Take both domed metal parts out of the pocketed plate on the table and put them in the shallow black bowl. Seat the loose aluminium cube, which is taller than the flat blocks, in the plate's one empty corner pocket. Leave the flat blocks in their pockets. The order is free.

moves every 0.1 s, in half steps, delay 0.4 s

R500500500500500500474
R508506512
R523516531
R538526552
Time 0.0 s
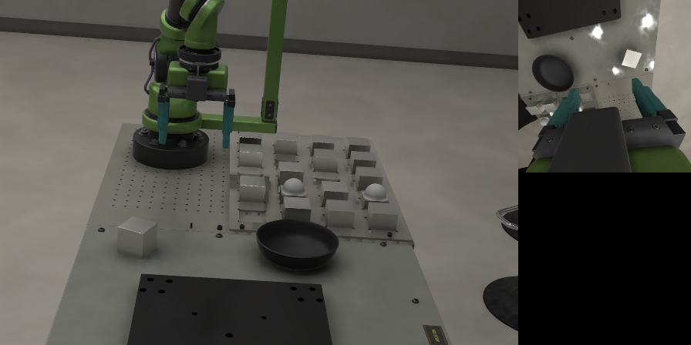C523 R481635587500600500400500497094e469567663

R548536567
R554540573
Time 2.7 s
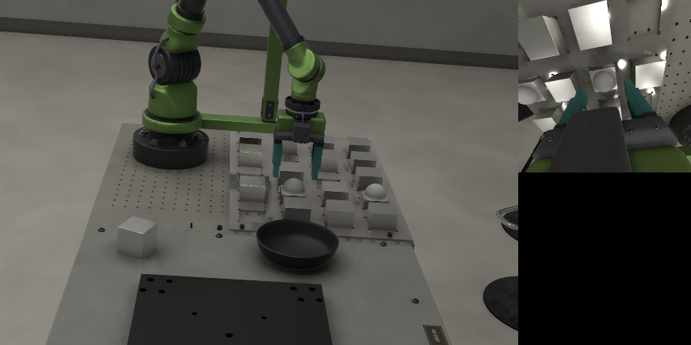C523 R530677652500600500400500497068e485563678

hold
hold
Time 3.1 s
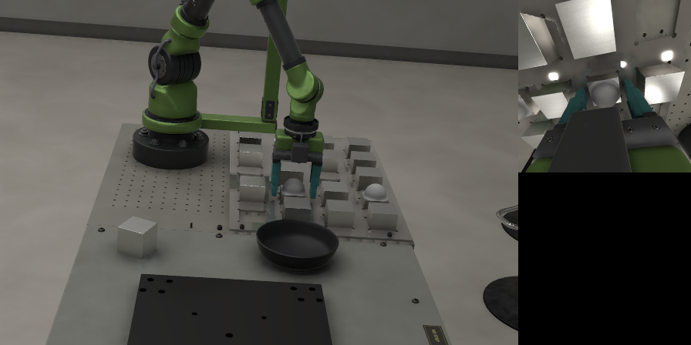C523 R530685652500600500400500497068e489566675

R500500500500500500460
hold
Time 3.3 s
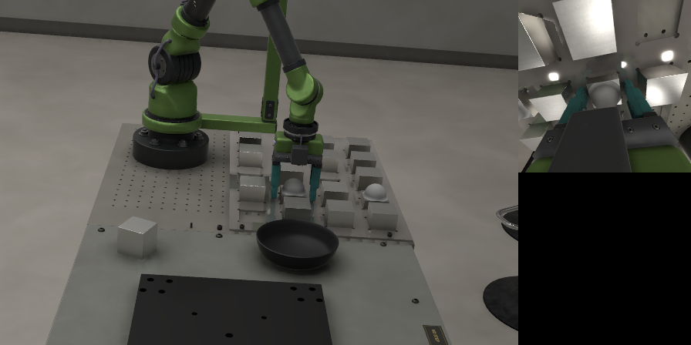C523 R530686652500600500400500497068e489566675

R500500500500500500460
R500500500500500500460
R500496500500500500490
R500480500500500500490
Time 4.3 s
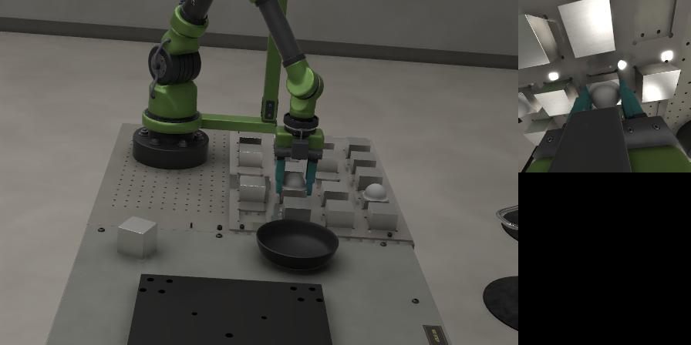C523 R530680651500600500400500497050e485563678

R498498395
R498500395
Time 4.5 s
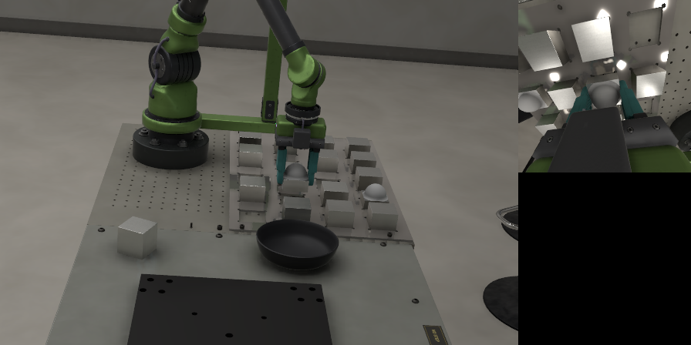C523 R530672642500600500400500497050e483563677

R498500395
R498498395
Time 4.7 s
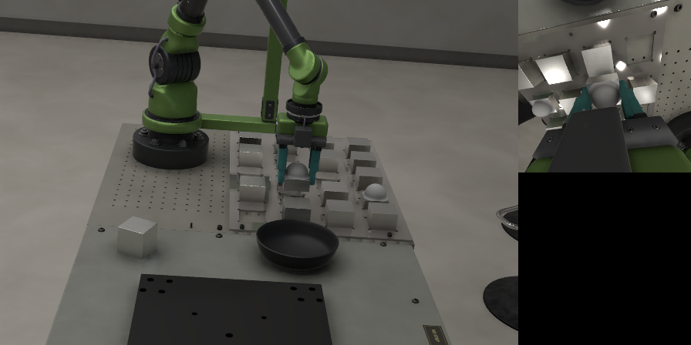C523 R530672634500600501400500497050e484566671

R498500401
R499504422
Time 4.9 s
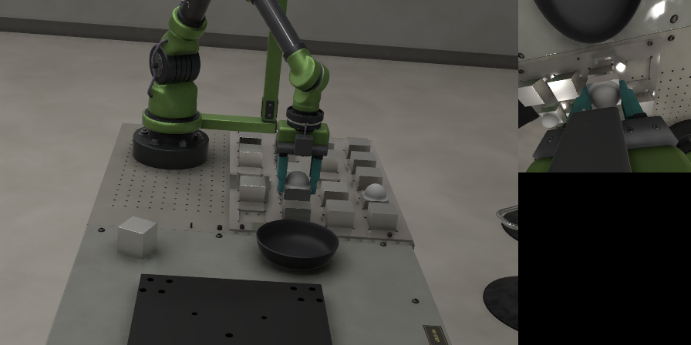C523 R530671622500600501400500497050e486569665

R499506443
R500504470
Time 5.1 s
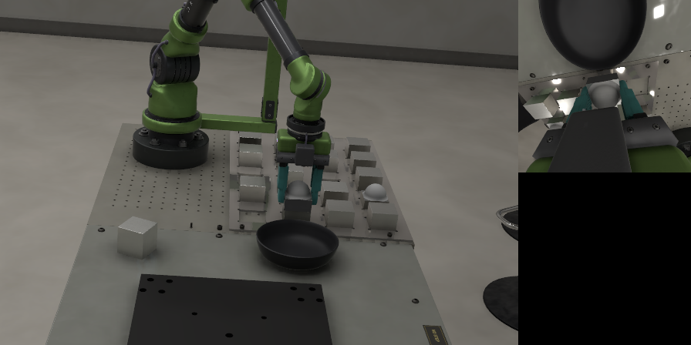C523 R529671608500600501400500497050e487574659

R500500492
hold
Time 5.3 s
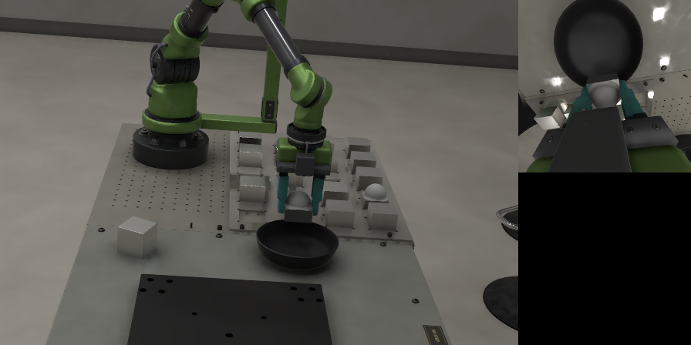C523 R529672599500600501400500497050e488578654

hold
hold
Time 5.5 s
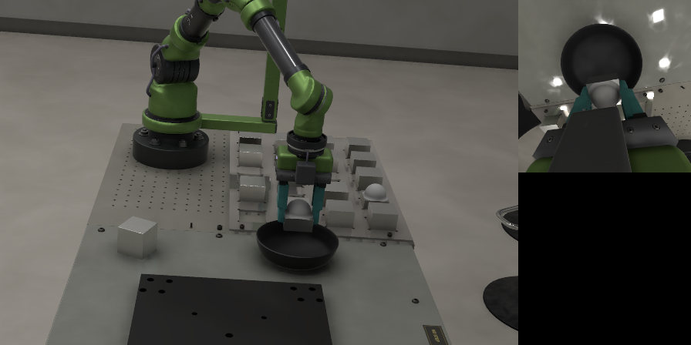C523 R529673595500600500400500497050e489580651

hold
R503520500
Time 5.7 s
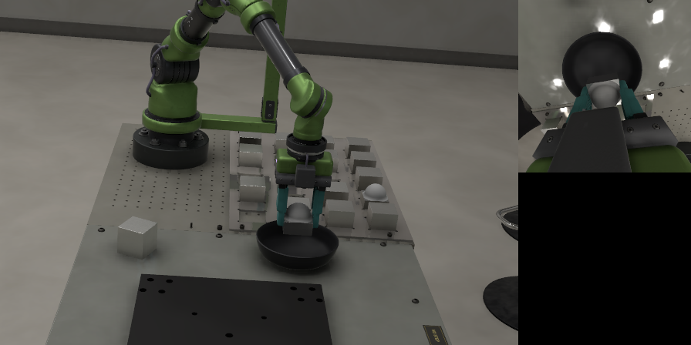C523 R529673595500600500400500497050e489580651

R503540500
R500544500
R499536501
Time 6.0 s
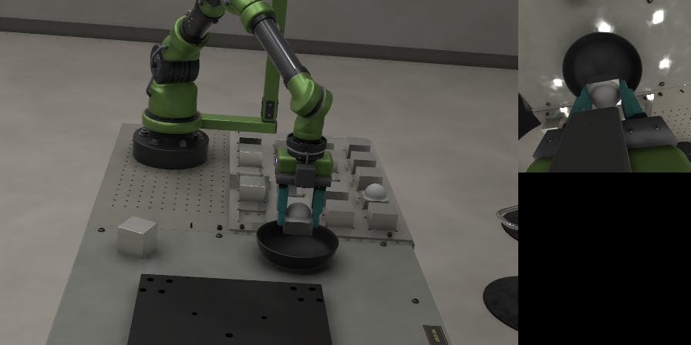C523 R529673595500600500400500497050e489580651

R499528501
R500520500
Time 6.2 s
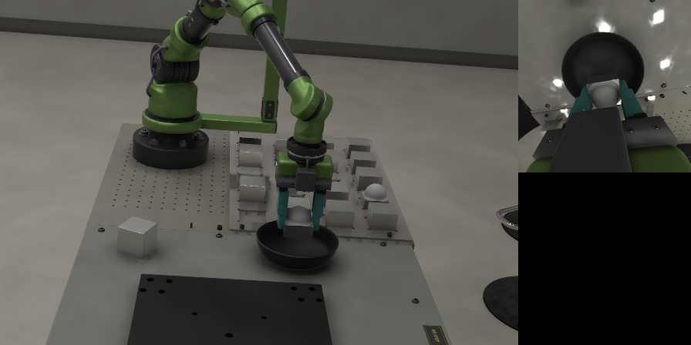C523 R529677595500600500400500497050e490582650

hold
R500502500
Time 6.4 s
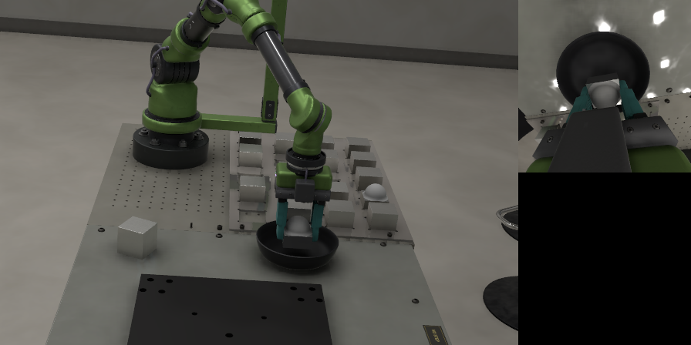C523 R529681595500600500400500497050e490584649

hold
hold
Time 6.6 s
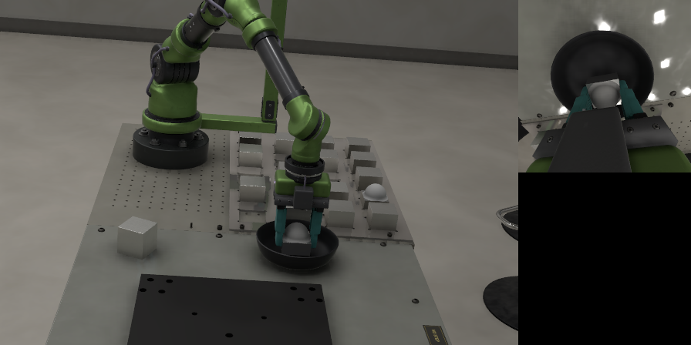C523 R529684595500600500400500497050e491585648

R500500500500500500518
hold
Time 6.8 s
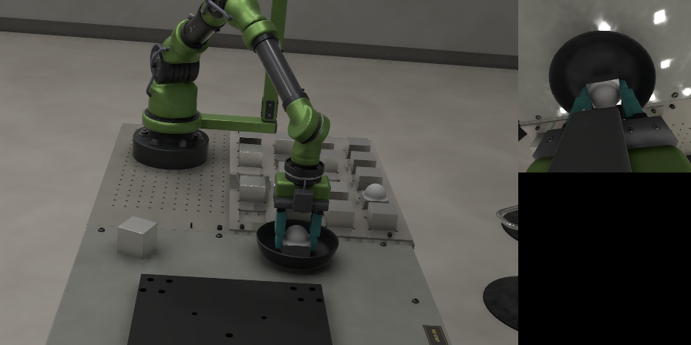C523 R529684595500600500400500497050e491585648

hold
hold
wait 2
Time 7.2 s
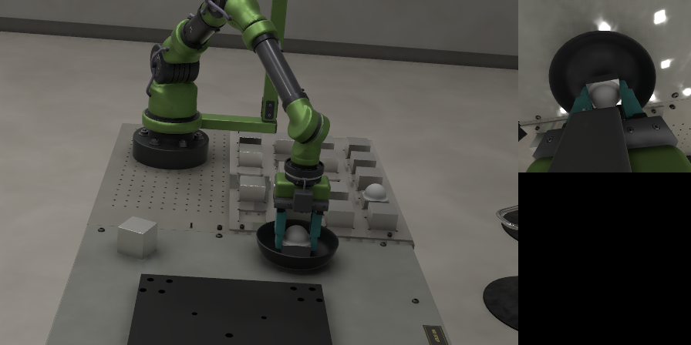C523 R529684595500600500400500497058e491585648

hold
hold
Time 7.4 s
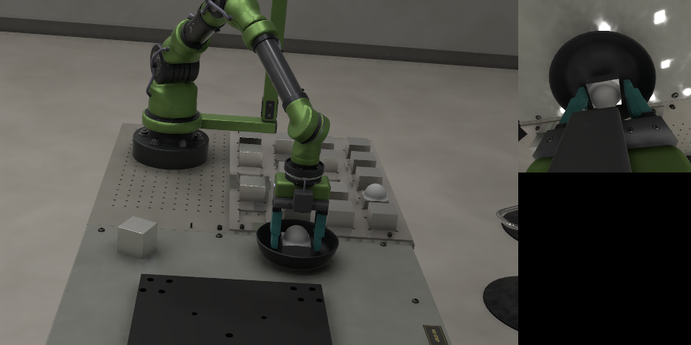C523 R529684595500600500400500497068e491585648

R501472501
R504442504
R519428523
R535434547
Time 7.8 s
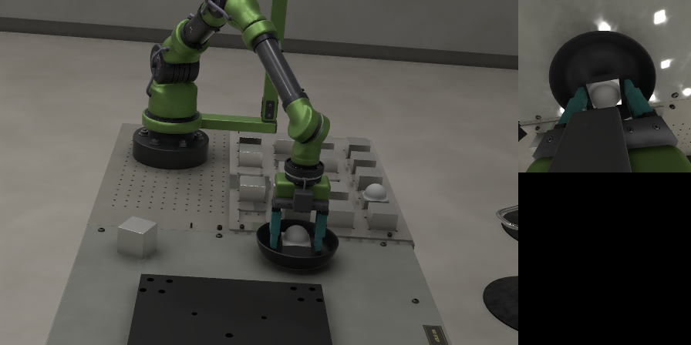C523 R529684595500600500400500497068e491585648

R548460567
R558488580
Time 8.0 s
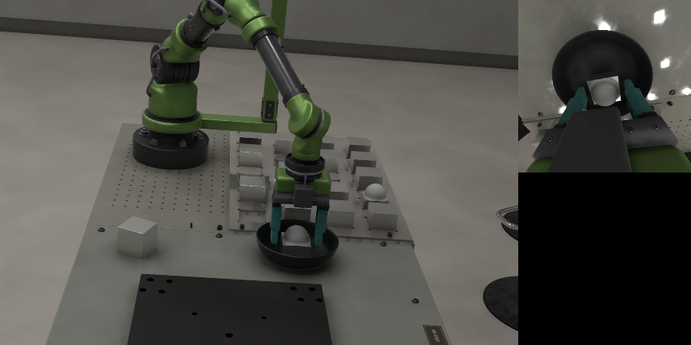C523 R530678595500600500400500497068e490582650

R563498586
R564500587
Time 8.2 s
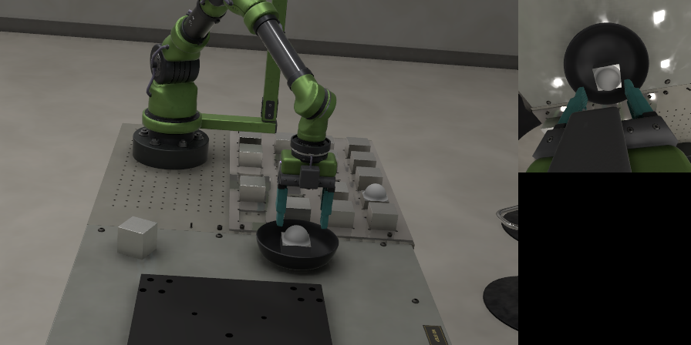C523 R533671600500600500400500497068e490578655

R565500585
R563500586
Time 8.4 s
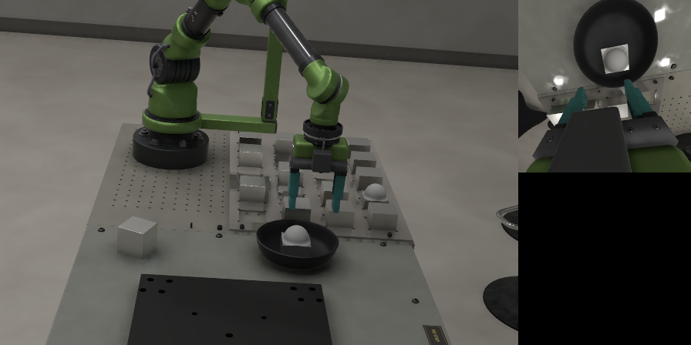C523 R541669611500600500400500497068e492576659

R563500586
R563500586
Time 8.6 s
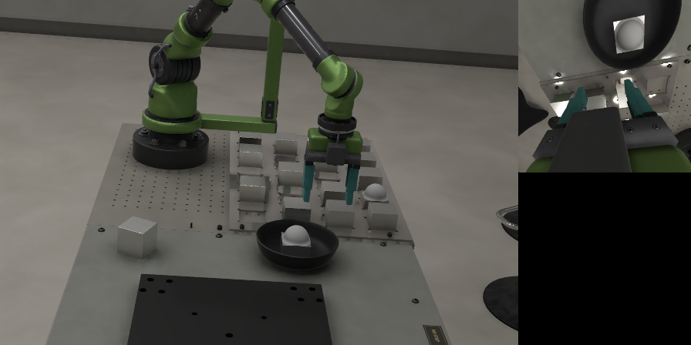C523 R547669619500600500400500497068e495574663

R563502586
R562504582
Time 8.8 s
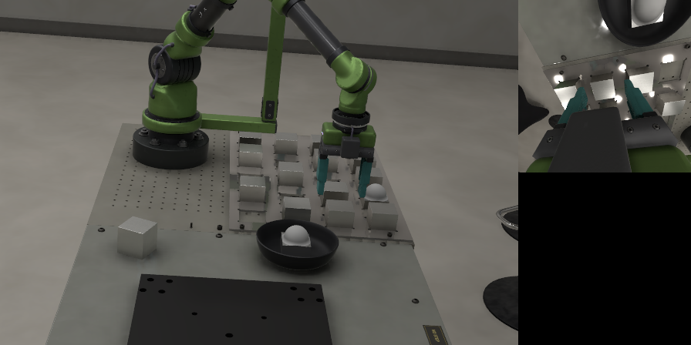C523 R556669630500600500400500497068e498574667

R548510564e524512508
R534516545e514514495
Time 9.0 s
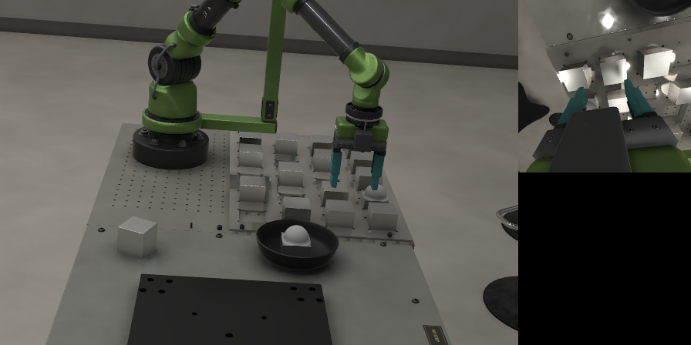C523 R561669638500600500400500497068e501574670

R518510522
R504504507
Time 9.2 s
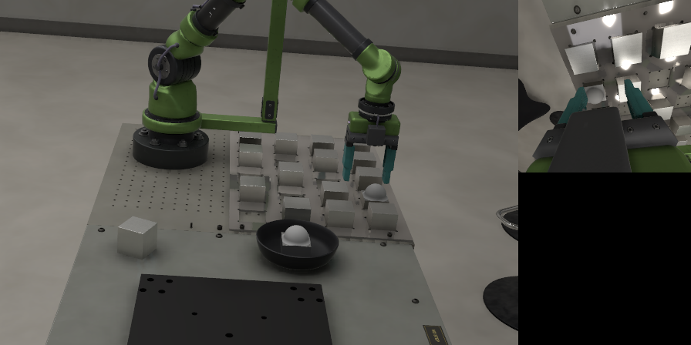C523 R568669647500600500400500497068e505575673

R500500500
hold
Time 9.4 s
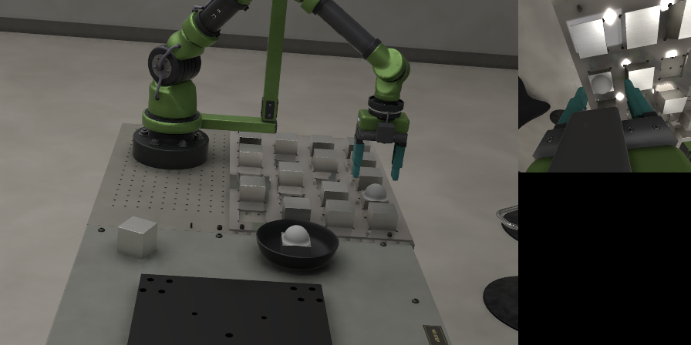C523 R572671653500600500400500497068e507577673

R500502500
R500520500
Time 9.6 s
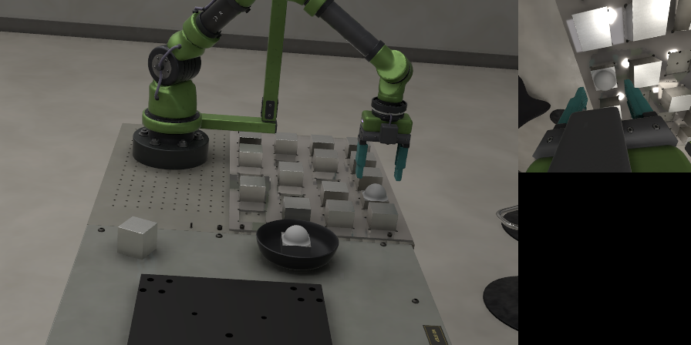C523 R572671653500600500400500497068e507577673

R500538500
R500548500
R500550500
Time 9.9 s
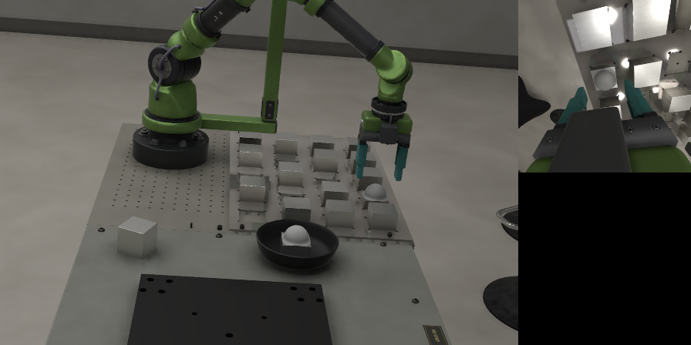C523 R572672653500600500400500497068e507577673

R500542500
R500530500
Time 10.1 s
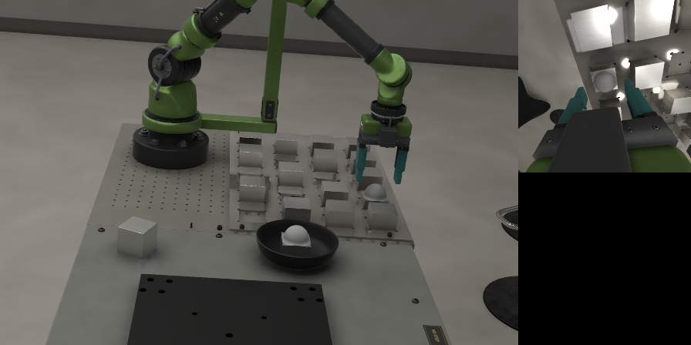C523 R572676653500600500400500497068e508578672

R500516500
R500506500
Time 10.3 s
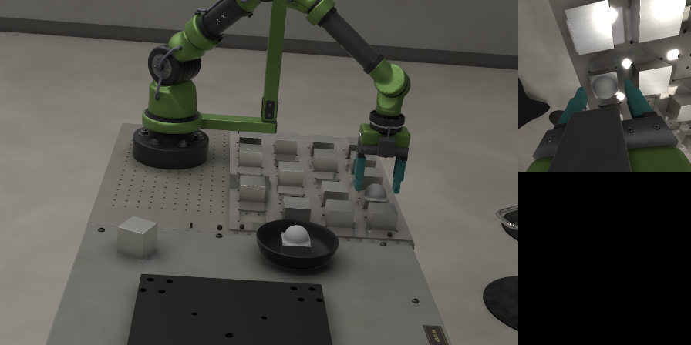C523 R572681653500600500400500497068e510581671

hold
hold
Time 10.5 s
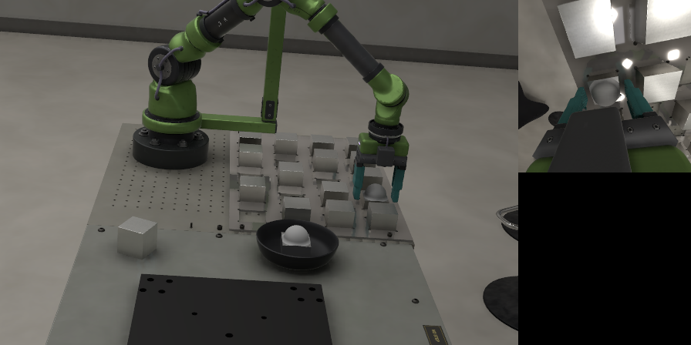C523 R572685653500600500400500497068e511582670

R500498500500502500460
R500498500500502500460
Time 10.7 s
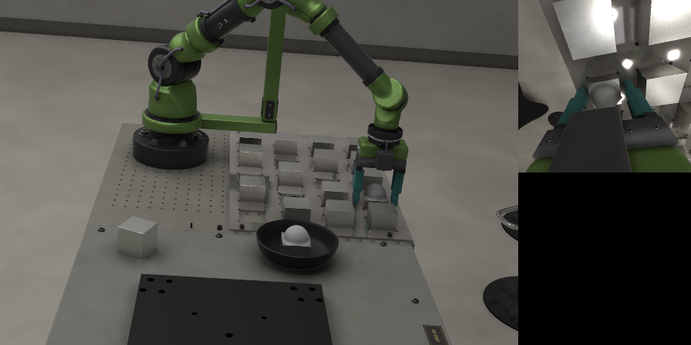C523 R572686653500600500400500497068e512582670

R500500500500500500460
hold
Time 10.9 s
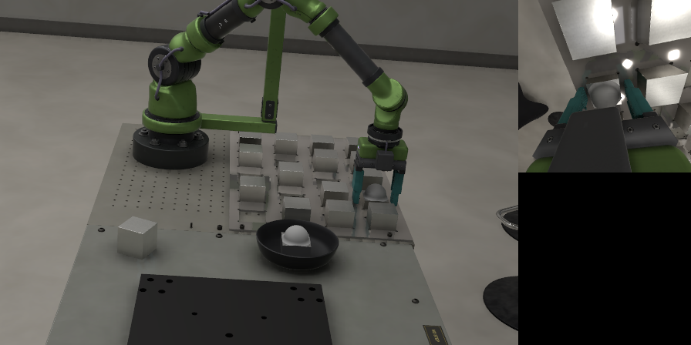C523 R572686653500600500400500497068e512582670

hold
hold
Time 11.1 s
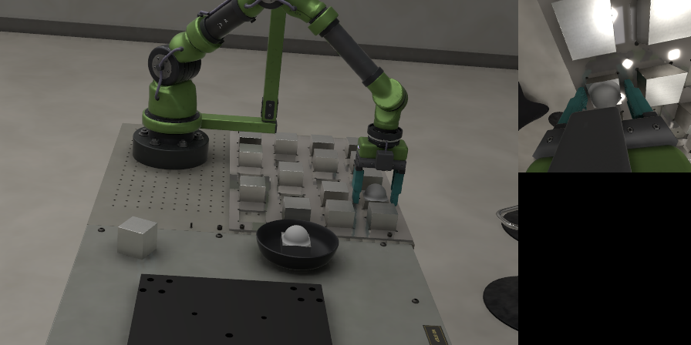C523 R572685653500600500400500497068e512582670

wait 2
R500500500500500500460
R500500500500500500460
R500496500500500500490
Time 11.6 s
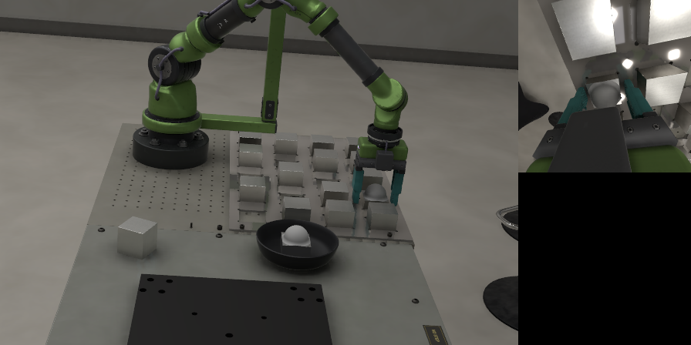C523 R572686653500600500400500497068e512582670

R500478500500500500490
R500454497499500499490
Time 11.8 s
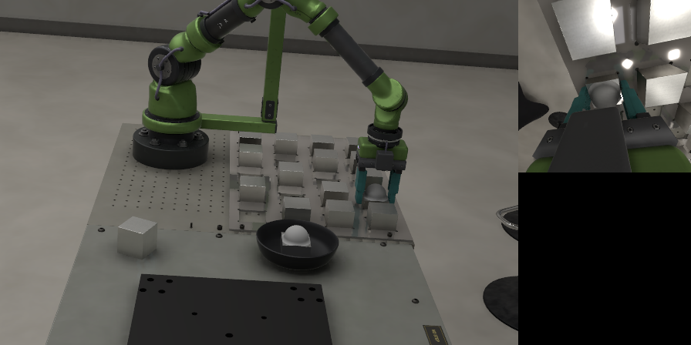C523 R572686653500600500400500497050e512582670

R495428488496500498500
R484416474492500500500
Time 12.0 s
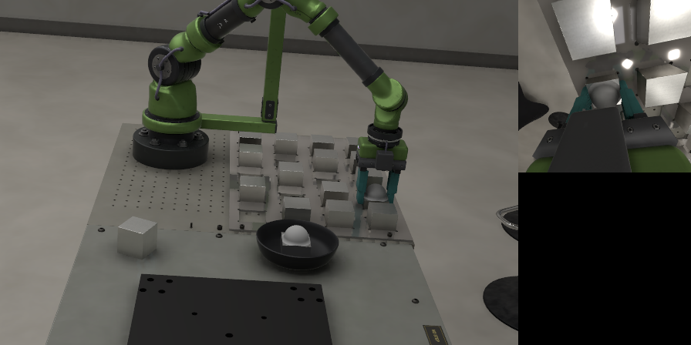C523 R572685653500600500400500497050e512582670

R468438445487500501500
R452472419486500499500
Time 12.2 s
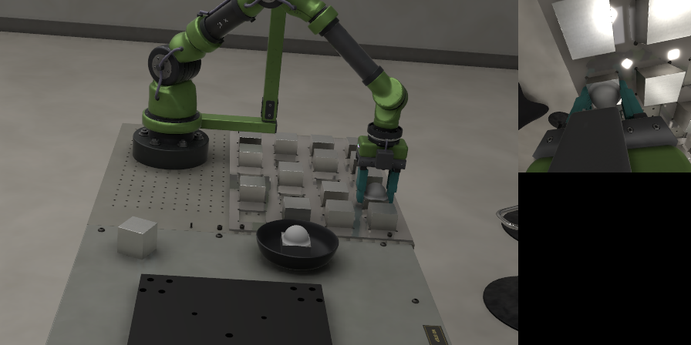C523 R572682653500600500400500497050e510580671

R443492406486500499500
R443496403484500501500
